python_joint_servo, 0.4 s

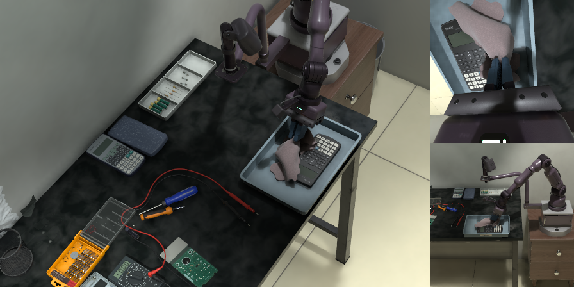R joints 46 28 -14 100 -14 32 -134, 222 -429 49, -2 -42 -91, -100 5 0, 5. Camera 833 -1374 1522, -42 44 -80, 80 59 -10
arm.servo_j([0.808, 0.497, -0.247, 1.749, -0.245, 0.558, -2.338])
arm.gripper.move(0.005)

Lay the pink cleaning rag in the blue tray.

arm.servo_j([0.809, 0.496, -0.246, 1.750, -0.245, 0.558, -2.339])
arm.gripper.move(0.038)
